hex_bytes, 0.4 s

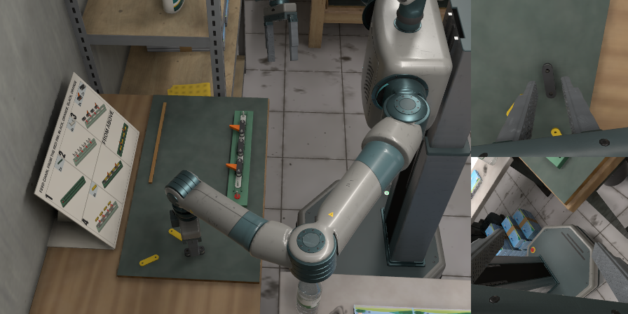R 110 1390 1481, 5 73 -68, -48 61 63, 128. L -155 1436 821, 0 100 0, 16 0 -99, 35. Base. Camera 1496, -2 79 61, 100 3 0

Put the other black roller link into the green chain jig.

8008008008008008000008007F582C800800800B93800800800
